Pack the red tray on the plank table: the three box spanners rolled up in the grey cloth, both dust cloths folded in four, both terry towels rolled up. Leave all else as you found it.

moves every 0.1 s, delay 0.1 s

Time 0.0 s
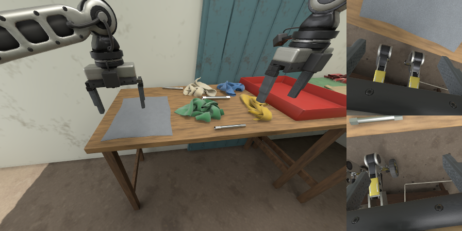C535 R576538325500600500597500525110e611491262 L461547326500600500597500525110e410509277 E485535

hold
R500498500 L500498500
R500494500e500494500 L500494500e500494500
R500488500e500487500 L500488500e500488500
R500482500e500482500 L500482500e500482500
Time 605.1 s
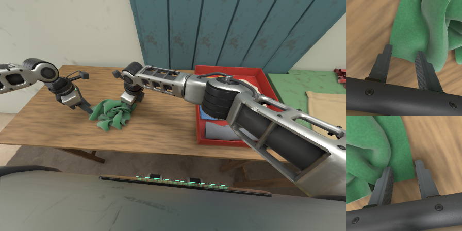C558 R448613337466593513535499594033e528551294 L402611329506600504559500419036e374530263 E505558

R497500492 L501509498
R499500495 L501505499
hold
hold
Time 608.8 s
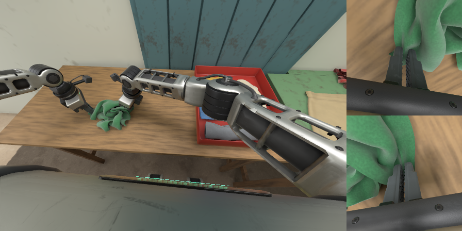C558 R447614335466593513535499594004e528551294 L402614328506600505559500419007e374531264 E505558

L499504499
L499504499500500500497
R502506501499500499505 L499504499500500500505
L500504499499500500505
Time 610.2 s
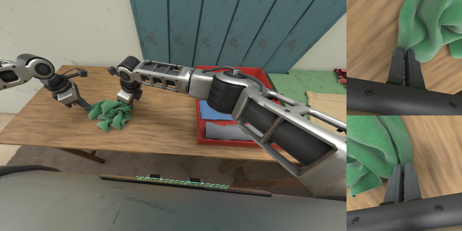C558 R448607334466593513533499594004e533547297 L402606328507600504554500416004e373529261 E505558

R515453500503493499500e519474512 L507454508503518500500
R518454501503493498500 L510453509504518500500
R521454502504493497500 L513454510505518500500
R522455502505493497500 L515455511505517501500
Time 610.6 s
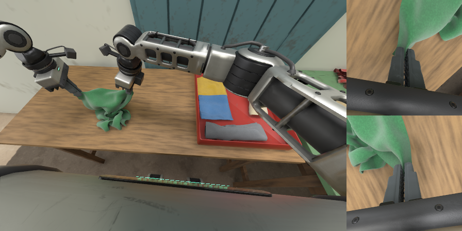C558 R454587334467593513523495597004e541537302 L404587331508599507530504405004e373526261 E505558

R525456504505494497500 L517456512506515501500
R527457505506495497500 L520457513507514500500
R529458506507496497500 L522459515508513500500
R530459508508497496500 L524459516508511500500e508490517
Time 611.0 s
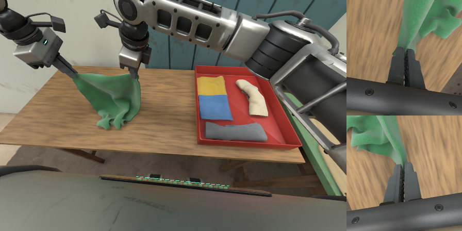C558 R464568335469594517514487598004e550528304 L411567336509599513507512401004e374524266 E505558

R531461511507499497500 L527460516507506500500
R531462514506500498500 L529461516506501500500
R532463516505501498500 L530463517506500500500
R532464518505501498500e518478496 L531464518505500500500
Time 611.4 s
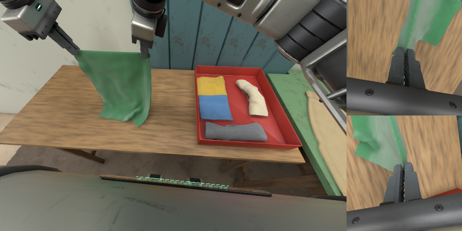C558 R478549340472592526510476596004e559519304 L424548343512597523495524403004e379520275 E505558

R532465519505501498500 L531466519505500500500
R532467521505501498500 L531467520505499500500
R532469522505501498500 L531469522506499500500e524483525
R531471524505501498500 L530471524506500500500e526480523
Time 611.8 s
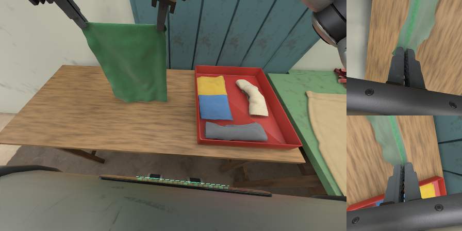C558 R492533348475591533511469594004e566511302 L437533351512595530495531405004e388514287 E505558

R530472526505501498500 L529473526505500499500
R528474527505502498500 L527474527505500499500
R526476529505502498500 L524477529506500500500
R523480530505501498500 L521480530506500500500
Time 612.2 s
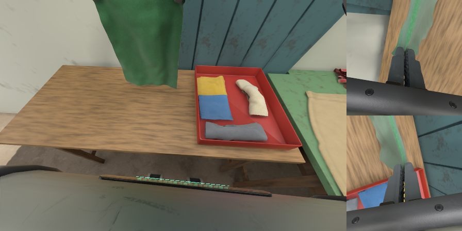C558 R504521358477589539511463592004e570505300 L450521361513592536496537407004e400507297 E505558

R518484531506501498500 L517484532506500500500
R514487530506501498500 L513488531506499500500
R507493519 L506493520
R502498507
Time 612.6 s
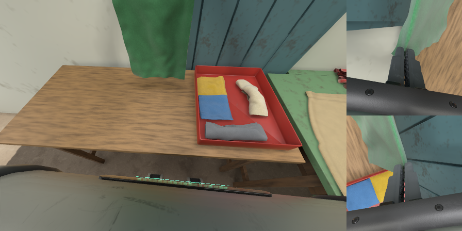C558 R513514371480587545511456589004e566501299 L458514374512589543496544410004e412502303 E505558

hold
L498501500
hold
hold
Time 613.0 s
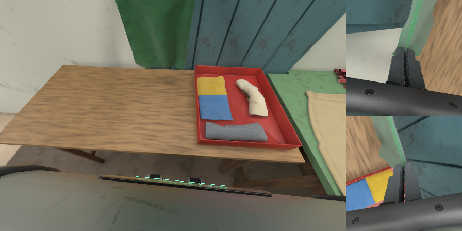C558 R513513373480586546511455589004e565501299 L459513376512589544496545411004e413502303 E505558

hold
hold
hold
hold
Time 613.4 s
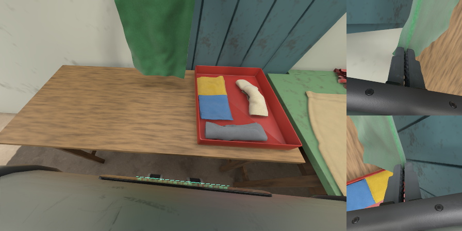C558 R513514373480586546511455589004e565501299 L458513376512589544496545411004e413502303 E505558

hold
hold
hold
hold
